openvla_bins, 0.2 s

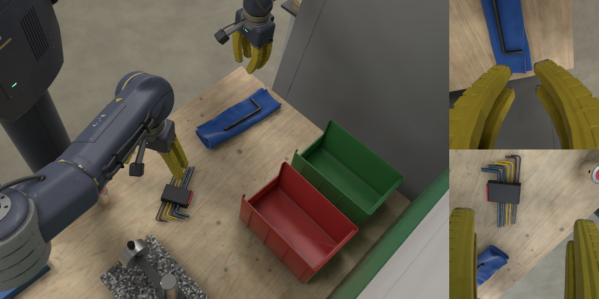R -159 32 978, -6 53 85, -96 -27 10, 100. L 64 -230 1139, -6 53 85, -60 -70 39, 25. Camera 1929, 6 -52 -85

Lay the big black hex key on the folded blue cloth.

done
